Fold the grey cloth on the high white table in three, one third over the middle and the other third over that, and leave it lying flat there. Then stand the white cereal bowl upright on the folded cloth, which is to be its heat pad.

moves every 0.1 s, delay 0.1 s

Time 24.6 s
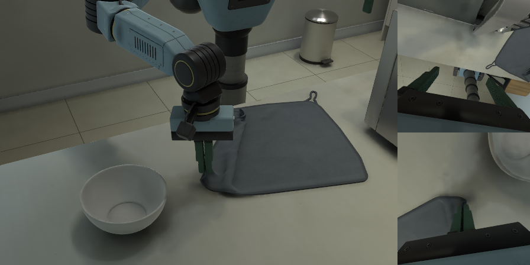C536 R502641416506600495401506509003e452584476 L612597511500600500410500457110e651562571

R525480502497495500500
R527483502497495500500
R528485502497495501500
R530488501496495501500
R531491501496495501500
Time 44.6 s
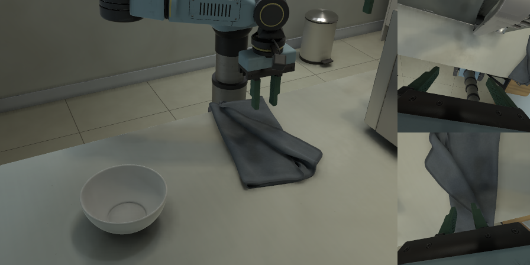C536 R537635459503600495407501464034e462578474 L612598511500600500410500457110e651562571

R538502467496487498500
R537502467496487498500
R537502468496487498500
R534502471496488498500
R530501475497489498500
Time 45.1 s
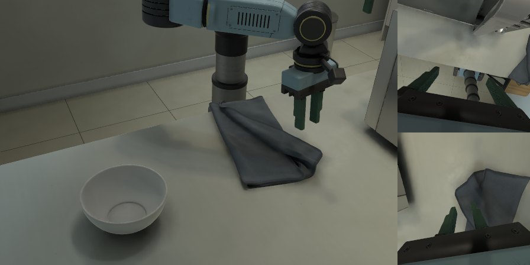C536 R557635442508599491418501442034e484580474 L612598511500600500410500457110e651562571

R522501481498492499500
R514501487498495499500
R506501493
hold
hold
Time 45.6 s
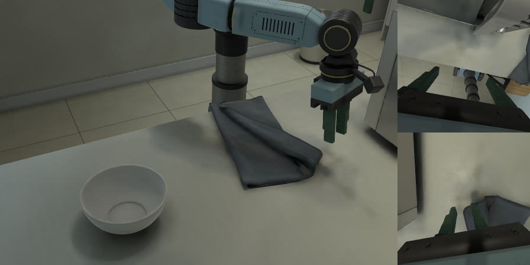C536 R568636433511599489426501432034e497582477 L612598511500600500410500457110e651562571

hold
R499505504499500502500
R496510509499500503500
R493516514500500504500
R491520517500500505500
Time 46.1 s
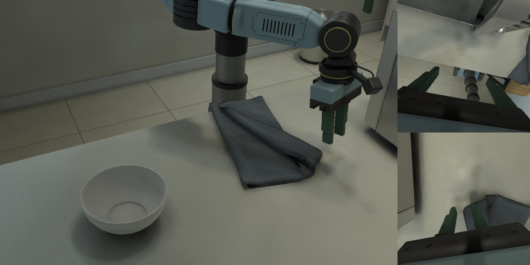C536 R567638435509599488427498432034e496583477 L612598511500600500410500457110e651562571

R493521516499500505500
R496518511499500503500
R497516506
R498514502
R500513501
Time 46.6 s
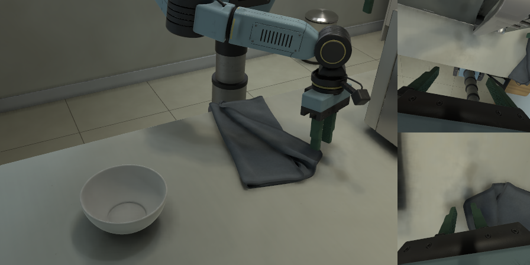C536 R564648441502599487427493432034e493586476 L612598511500600500410500457110e651562571

R500511500500500500491
R499507499
R496507496500501501488
R494507494
R493507493500500501491
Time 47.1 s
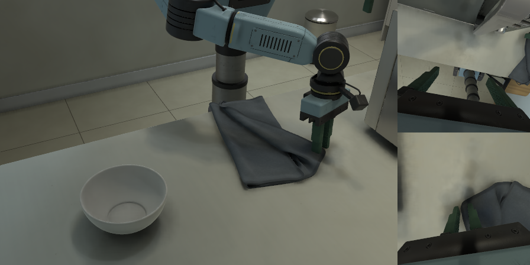C536 R564651442503599487427494432018e494588476 L612598511500600500410500457110e651562571

R493507494
R496507496500500501495
R496507496
R496508496
hold
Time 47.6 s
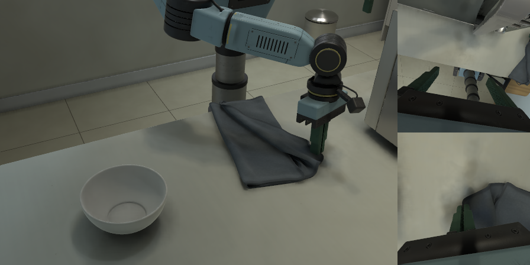C536 R562651440502599487426493433004e493588475 L612598511500600500410500457110e651562571

hold
hold
hold
R496501497500501500500
R494493496500503500500
R493482494501504500500
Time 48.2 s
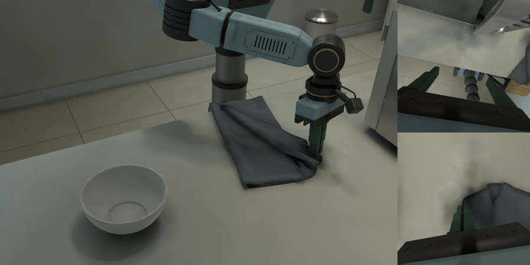C536 R561650439502599487426493433003e492588475 L612598511500600500410500457110e651562571

R492472493501506500500
R490471491500507499500
R488473488500508499500
R484476485501509499500
R482480484501509499500
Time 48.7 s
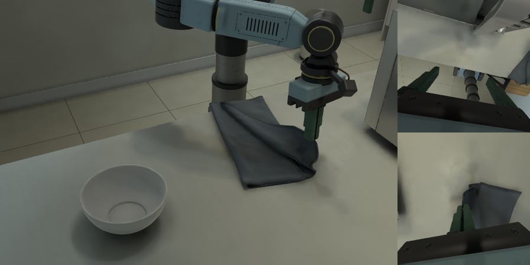C536 R555636434502599488418494443003e488581475 L612598511500600500410500457110e651562571

R480483483501510499500
R478488482501511499500
R476497481500511499500
R476506482500511499500
R476514485501510499500
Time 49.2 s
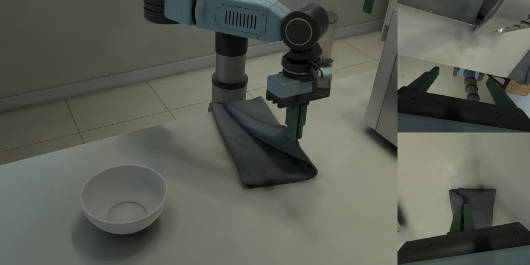C536 R543631424502599489408497461003e482578474 L612598511500600500410500457110e651562571

R477518487501510499500
R479521488500509500500
R481522488500507500500
R483522490500506499500
R486519492500505499500
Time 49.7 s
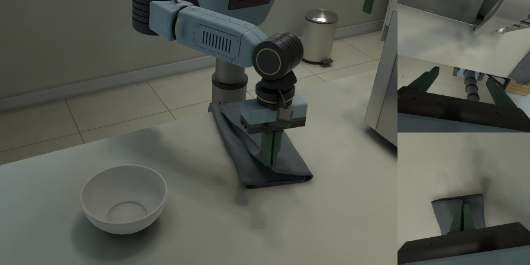C536 R531641417501599490403499476003e476584473 L612598511500600500410500457110e651562571

R489516494500503500500
R492511495500502500500
R495507497
hold
hold
